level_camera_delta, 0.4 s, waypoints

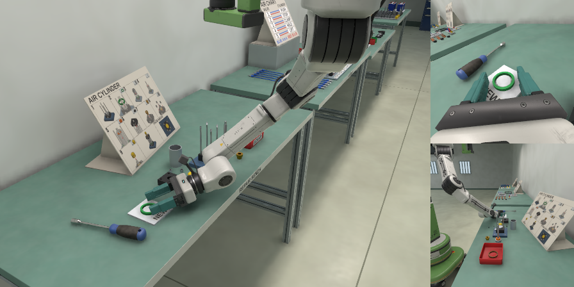R -182 653 908, -91 27 -31, -32 0 95, 62. Base. Camera 684, 0 45 89, 100 -1 0

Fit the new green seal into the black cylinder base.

R496507499500500500497 B500500500
